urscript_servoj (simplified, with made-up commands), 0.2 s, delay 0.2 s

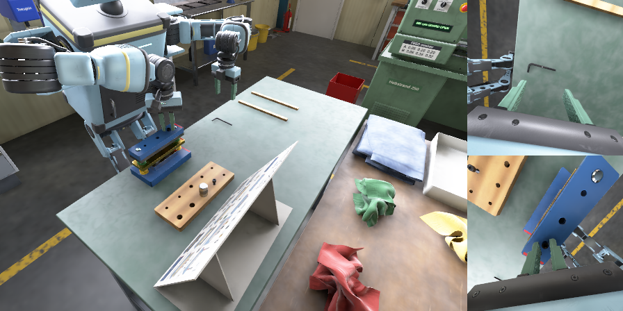R joints 131 23 -107 119 -78 74 131, 371 -60 145, 1 -1 -100, -63 -77 0, 19. L joints 108 60 -81 130 93 -96 -18, 373 252 152, 0 0 -100, 100 5 0, 70. Torso joints 456. Base. Camera 975 -494 660, -44 60 -67, 78 62 4
right: servoj([2.2809, 0.4007, -1.8738, 2.0796, -1.3630, 1.2859, 2.2856])
right: rq_move(212)
left: servoj([1.8764, 1.0551, -1.4210, 2.2636, 1.6196, -1.6683, -0.3133])
left: rq_move(93)
set_torso([0.456])
set_base([0.000, 0.000, 0.0000])

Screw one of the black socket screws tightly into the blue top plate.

right: servoj([2.2208, 0.4221, -1.8177, 2.0881, -1.4096, 1.3325, 1.3511])
left: servoj([1.8731, 1.0540, -1.4234, 2.2623, 1.6171, -1.6665, -0.3137])
set_torso([0.457])
set_base([0.000, 0.000, -0.0001])
